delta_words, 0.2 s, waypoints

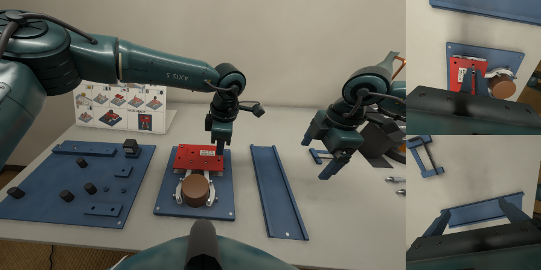R 311 341 287, 0 100 0, -9 0 -100, 110. L 51 349 325, 0 100 0, -17 0 -99, 8. Base. Head 0 42. Camera 1278, 0 67 74, 100 0 0

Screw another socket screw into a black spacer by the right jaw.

R right 0 L left 1 down 2 close 8 B500500500 E499500
